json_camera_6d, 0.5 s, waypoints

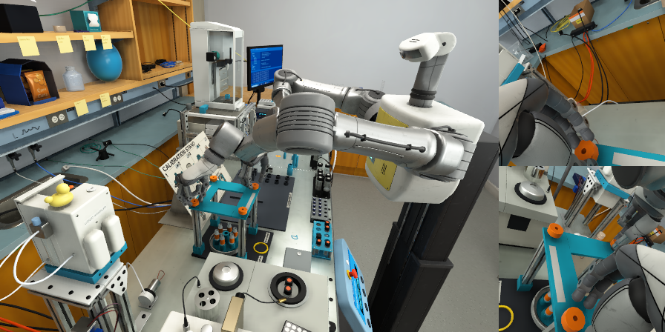R 21 57 950, -1 90 44, -78 27 -57, 39, tips 14 23 134, 26 78 135, 7 79 135, -11 44 68. L -175 108 855, -2 89 45, 91 -17 39, 18, tips 16 -34 133, 26 -67 135, 7 -69 134, -11 -44 66. Base. Camera 731, 3 -89 -46
{"right": {"position": [0.021, 0.057, 0.950], "rotation": [0.627, 0.351, -0.695, -0.779, 0.270, -0.566], "gripper": 0.039, "thumb": [0.014, 0.023, 0.134], "index": [0.026, 0.078, 0.135], "middle": [0.007, 0.079, 0.135], "ring": [-0.011, 0.044, 0.068]}, "left": {"position": [-0.175, 0.108, 0.855], "rotation": [-0.421, -0.419, 0.805, 0.907, -0.171, 0.386], "gripper": 0.018, "thumb": [0.016, -0.034, 0.133], "index": [0.026, -0.067, 0.135], "middle": [0.007, -0.069, 0.134], "ring": [-0.011, -0.044, 0.066]}, "base": [0.000, 0.000, 0.000]}

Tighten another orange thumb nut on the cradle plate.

{"right": {"position": [0.018, 0.055, 0.949], "rotation": [0.996, 0.033, -0.086, -0.091, 0.447, -0.890], "gripper": 0.039, "thumb": [0.014, 0.022, 0.134], "index": [0.026, 0.078, 0.135], "middle": [0.007, 0.079, 0.135], "ring": [-0.011, 0.044, 0.070]}, "left": {"position": [-0.176, 0.110, 0.852], "rotation": [0.224, -0.442, 0.868, 0.974, 0.133, -0.183], "gripper": 0.004, "thumb": [0.017, -0.050, 0.128], "index": [0.024, -0.059, 0.133], "middle": [0.006, -0.060, 0.132], "ring": [-0.011, -0.045, 0.061]}, "base": [0.000, 0.000, 0.000]}
